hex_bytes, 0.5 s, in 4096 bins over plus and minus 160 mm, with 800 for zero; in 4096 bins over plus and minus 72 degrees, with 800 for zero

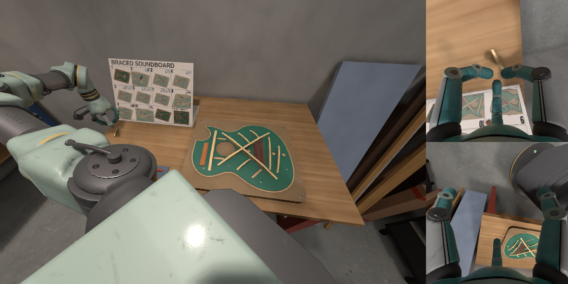R 431 310 -70, 0 100 0, -91 0 42, 142, tips 0 -82 147, 71 41 147, -71 41 147. L -492 477 511, 0 100 0, -99 0 -14, 16, tips 0 16 133, 13 -8 133, -14 -8 133. Base. Head 45 50. Camera 530, 0 77 64, 100 0 0

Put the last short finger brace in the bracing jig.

7FF7FF801800800800000800800800800800800800800800808805858800800800E31800800800800800800800800800800800800800800
